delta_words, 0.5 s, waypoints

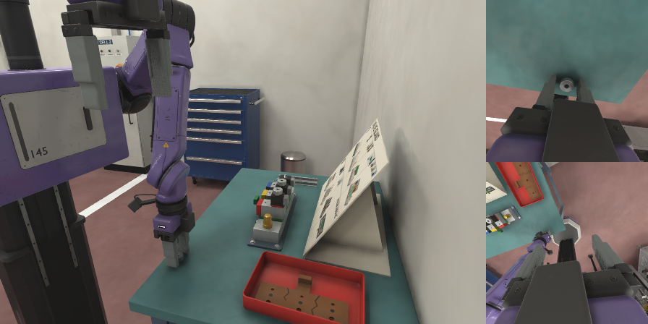R -138 43 369, 0 100 0, -47 0 -88, 94. L -164 450 579, 0 100 0, -30 0 -95, 42. Base. Camera 468, -1 35 94, 100 2 0

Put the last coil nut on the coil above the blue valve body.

R left 1 L left 1 down 3 near 1 tipaway 0 close 7 B500500500
